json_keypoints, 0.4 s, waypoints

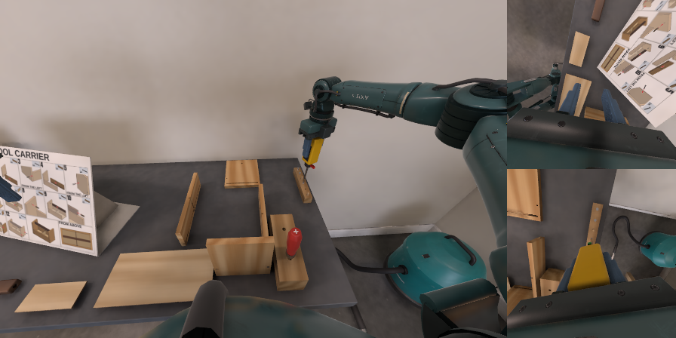R 586 -321 192, 1 0 -100, 27 -96 0, 42. L 416 410 282, -1 0 -100, 100 -4 -1, 40. Base. Head -11 40. Camera 113 -17 552, 75 -15 -64, -20 -98 0
{"right": {"points": [585.7, -320.6, 311.9, 578.2, -290.9, 191.9, 594.7, -350.4, 192.0]}, "left": {"points": [416.6, 410.8, 402.3, 445.7, 409.1, 282.2, 386.0, 411.7, 282.5]}, "base": [0.0, 0.0, 0.000], "head": [-0.198, 0.699]}

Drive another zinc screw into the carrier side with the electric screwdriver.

{"right": {"points": [585.6, -320.7, 316.6, 579.6, -295.7, 196.5, 593.4, -345.8, 196.7]}, "left": {"points": [416.4, 410.9, 402.4, 445.5, 409.2, 282.3, 385.9, 411.8, 282.6]}, "base": [-0.1, 0.1, 0.000], "head": [-0.196, 0.700]}
